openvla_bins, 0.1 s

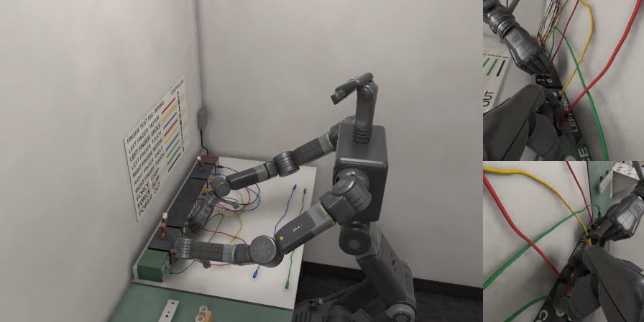R -206 286 1949, -56 52 64, -22 65 -72, 2, tips 18 35 107, 18 59 109, 6 44 74, -10 40 66, -21 39 59. L -261 374 1802, -54 58 60, -28 55 -79, 4, tips 21 -34 106, 19 -60 108, 6 -46 63, -10 -43 55, -22 -42 50. Base. Camera 1296, -1 -85 -53

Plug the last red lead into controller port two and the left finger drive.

128 128 128 128 128 128 4 128 128 128 127 128 126 128 128 127 128 128 127 128 128 128 129 128 128 128 127 128 19 128 129 128 128 127 128 128 128 128 128 128 128 128 128 128 128 128 128
